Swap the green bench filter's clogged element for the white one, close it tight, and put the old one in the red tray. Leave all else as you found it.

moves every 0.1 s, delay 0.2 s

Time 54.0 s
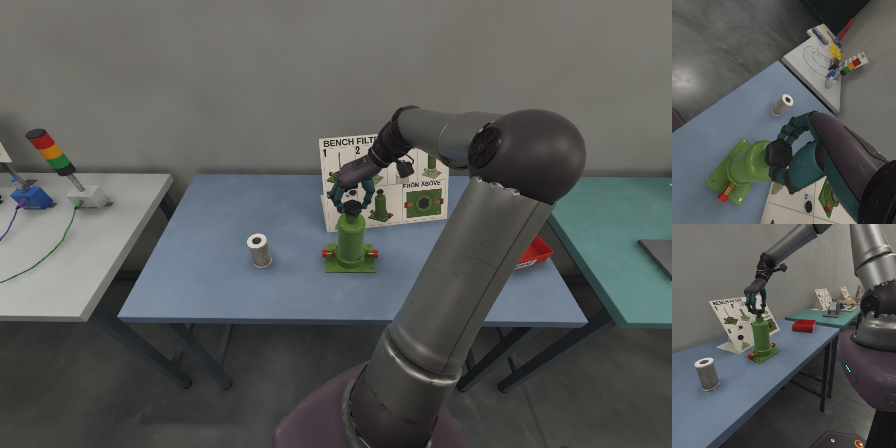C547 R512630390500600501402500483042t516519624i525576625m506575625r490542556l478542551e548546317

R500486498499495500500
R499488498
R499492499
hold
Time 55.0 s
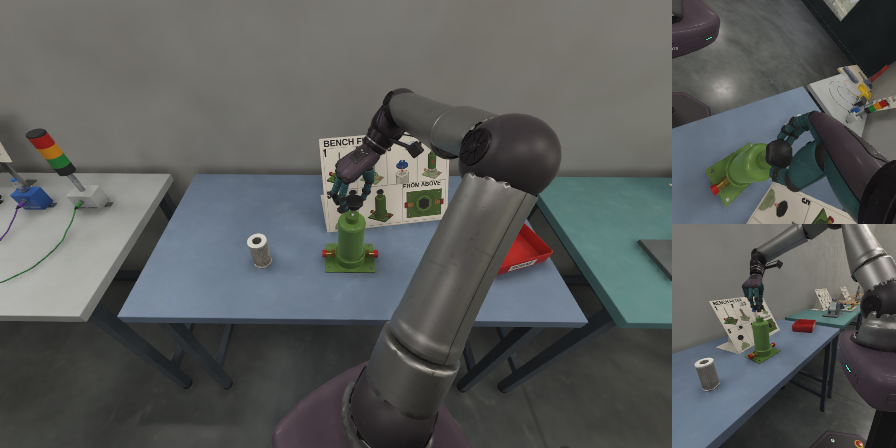C547 R512625390500600500411500455041t515519624i525575625m506575625r490542556l478542551e549549323

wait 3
R506493499500505500500
R516489500500510500500
R534495502501515500500
R550508503501517500500
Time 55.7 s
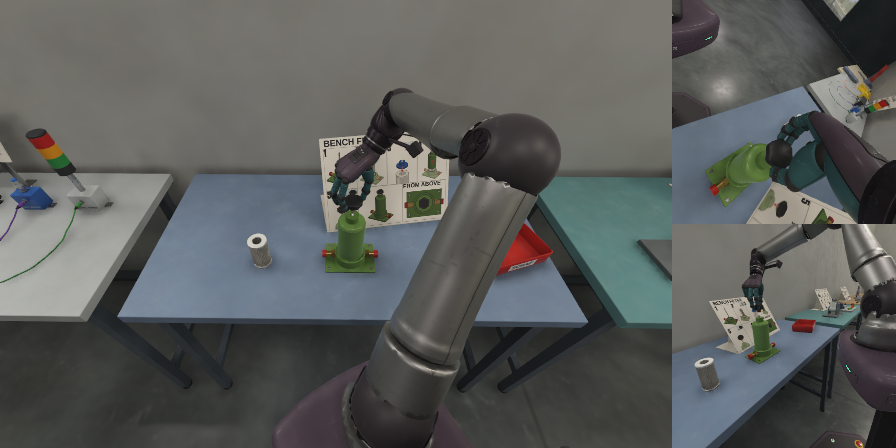C547 R512625390500600499410500456041t515519624i525575625m506575625r490542556l478542551e549549323

R560520505500517500500
R562527506500518500500t505538487i496479495r500501499
R561533506500518500500
R558538504500518500500
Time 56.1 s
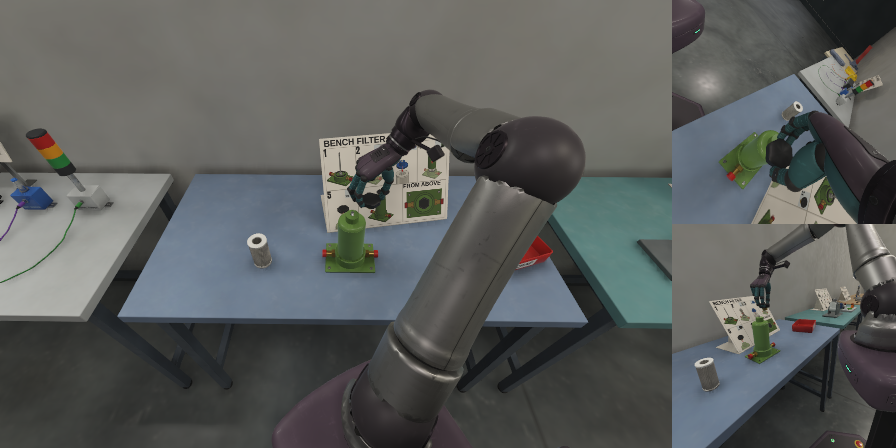C547 R526626392500600500404500473041t515519624i525575625m506575625r490542556l478542551e553549319

R553545503500518500500
R546551504500518499500
R536557503500518499500
R526562502501518499500
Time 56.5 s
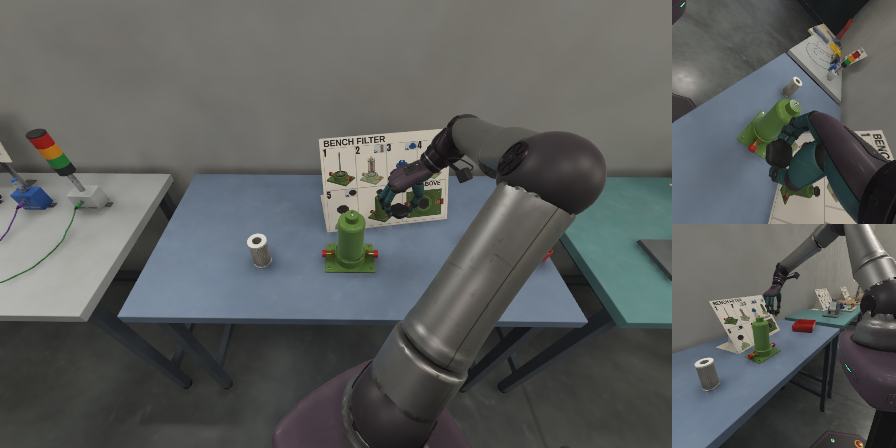C547 R545638394499600500400499494041t515519624i524576625m506575625r490543556l478542551e561553319

R516565500501518500500
R509565498501517500500
R504558497500514500500
R501549497500511499500
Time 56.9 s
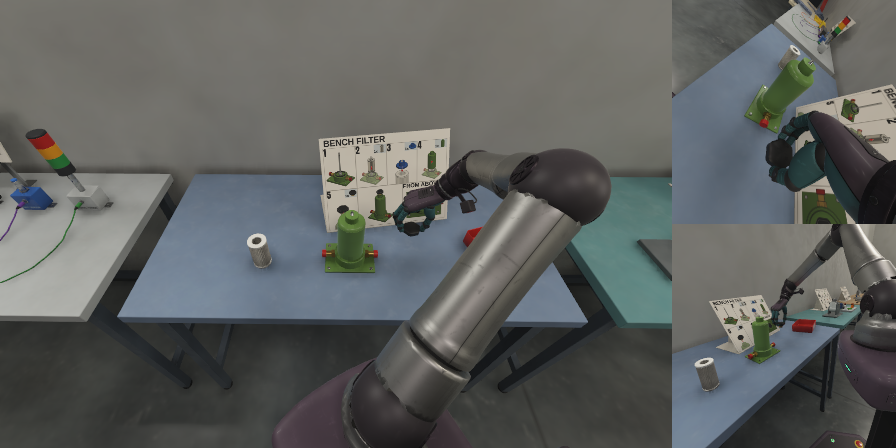C547 R555659395500600500401500515041t515519624i524576625m506575625r490543556l478542551e568560322

R499534499501507499500
R498523499t503529492i498484497m500487496
R498511499t501510498i499494499m500495499
Rt500499500i500501500m500501500
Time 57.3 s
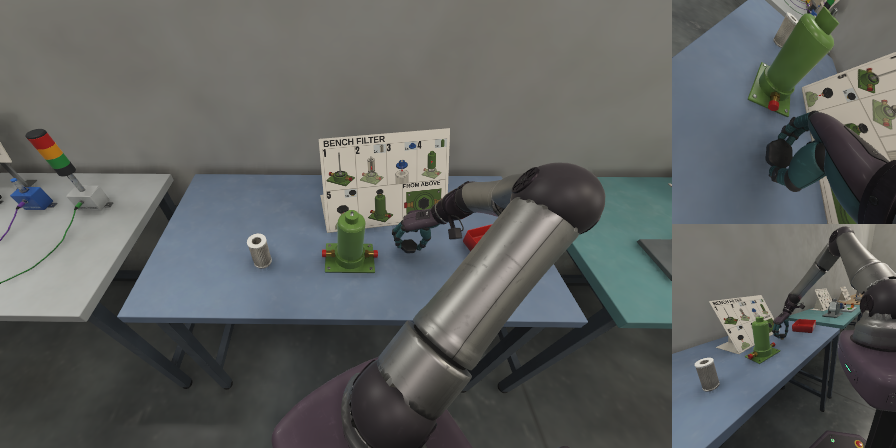C547 R557677394500600499404500529041t515519624i524576625m506575625r490543556l478542551e573567325

Rt500497500i500503500m500503500
Rt500496500i500505500m500505500
Rt500489500i500511500m501511500r500499504l500498504
Rt500492500i500507500m501508500l500499503
